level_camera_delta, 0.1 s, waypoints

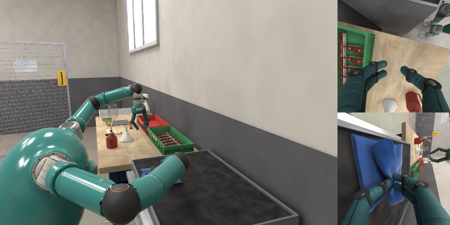R -25 454 993, -24 51 83, -14 -86 49, 0, tips 0 -10 144, 12 6 146, -12 6 146. L -178 372 1458, 8 100 3, -88 8 -47, 28, tips 0 23 145, 12 -22 146, -12 -22 147. Camera 1469, 0 19 98, 100 2 0

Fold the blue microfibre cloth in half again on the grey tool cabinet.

R501507497500500500500t500521488i500483491m500483492 L500500500500500500499t500500500i500500500m500501500
